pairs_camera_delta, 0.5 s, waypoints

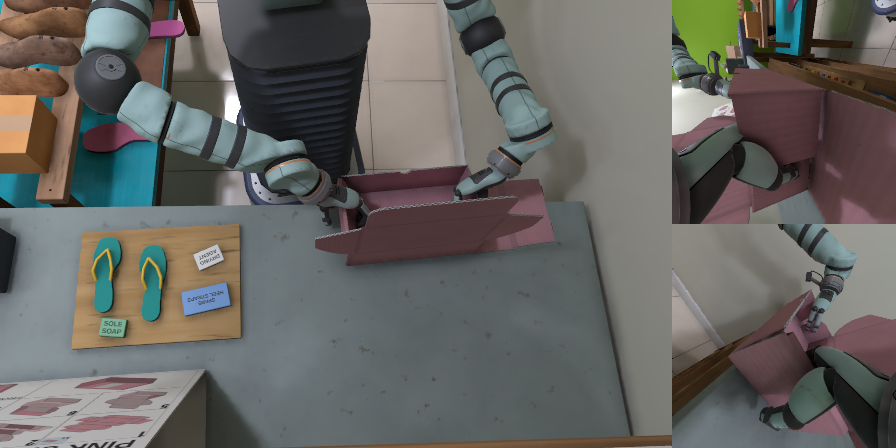R 13 -6 1010, -2 58 81, 100 -2 4, 45, tips 13 12 105, 17 70 106, 3 70 106. L 258 -5 1019, 4 90 43, 99 -8 7, 0, tips 14 -33 104, 18 -43 105, 2 -43 105. Base. Camera 981, 4 -34 -94

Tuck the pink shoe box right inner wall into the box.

R: position x=-2 y=+1 z=+2 rotation rx=+0.7 ry=-0.7 rz=+0.3 grip=+4 thumb thumb_x=+0 thumb_y=-3 thumb_z=+0 index index_x=+0 index_y=+0 index_z=-1 middle middle_x=+0 middle_y=+1 middle_z=+0 | L: position x=+0 y=+1 z=+2 rotation rx=-0.6 ry=+0.0 rz=+0.1 thumb thumb_x=+3 thumb_y=-26 thumb_z=-13 index index_x=-3 index_y=+18 index_z=-10 middle middle_x=+1 middle_y=+5 middle_z=-3
